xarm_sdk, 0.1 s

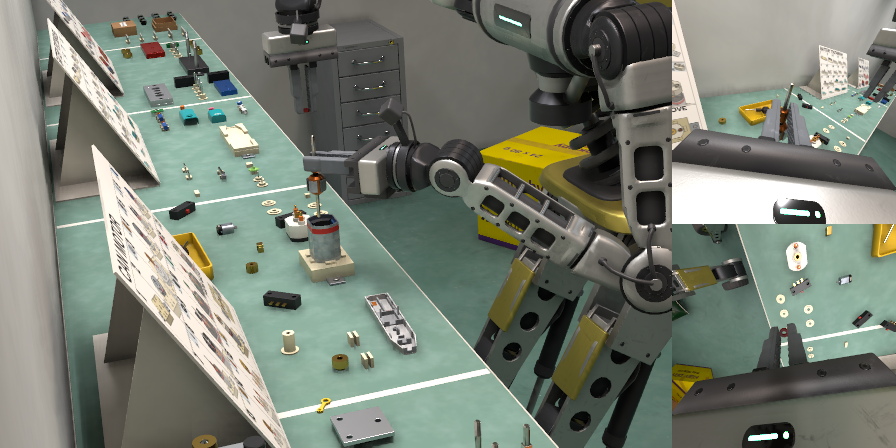R 367 -234 191, 0 0 -100, 100 -1 0, 11. L 419 9 176, 73 -68 -3, -68 -74 0, 11. Base. Camera 761 1381 642, -24 -90 -37, -96 28 -8
right.set_servo_cartesian([366.7, -233.8, 191.3, -179.8, 0.1, 89.4])
right.set_gripper_position(87)
left.set_servo_cartesian([418.6, 9.0, 175.9, 174.0, -88.2, -36.7])
left.set_gripper_position(88)
base.move(0.0, 0.0, 0.0)

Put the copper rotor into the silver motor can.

right.set_servo_cartesian([366.6, -233.7, 191.1, -179.8, 0.1, 89.4])
right.set_gripper_position(4)
left.set_servo_cartesian([412.5, -3.0, 176.8, 174.2, -88.2, -37.0])
left.set_gripper_position(0)
